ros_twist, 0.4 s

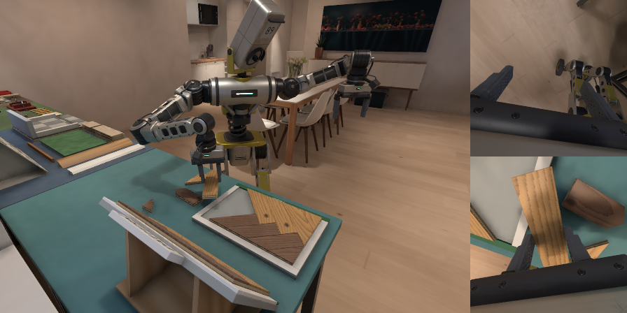R 419 -174 76, 0 7 -100, -14 -99 -7, 49. L 297 396 251, 0 0 -100, 0 -100 0, 110. Base. Camera 1177 -189 531, -89 12 -44, 14 99 -1

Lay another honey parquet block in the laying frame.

right_twist: {linear: {x: 0.123, y: 0.196, z: -0.010}, angular: {x: 0.04, y: 0.00, z: 0.29}}
right_gripper: {position: 0.044}
left_twist: {linear: {x: 0.000, y: 0.000, z: 0.000}, angular: {x: 0.00, y: 0.00, z: 0.00}}
left_gripper: {position: 0.110}
cmd_vel: {linear: {x: 0.000, y: 0.000}, angular: {z: 0.000}}
